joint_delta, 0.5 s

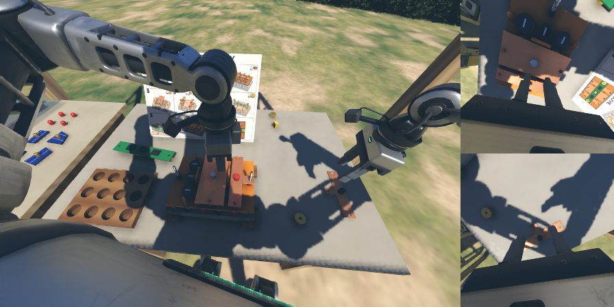R joints 104 54 -114 108 -78 68 -34, 424 -207 98, -1 19 -98, 99 -11 -3, 50. L joints 104 39 -103 126 97 -80 15, 330 110 133, 0 -1 -100, 94 34 0, 27. Torso joints 428. Base. Head 16 50. Camera 113 22 446, 61 18 -77, 28 -96 0

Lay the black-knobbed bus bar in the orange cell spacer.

R428566501463526464190500 L558718464499517446509500 T499 B500500500 E500499
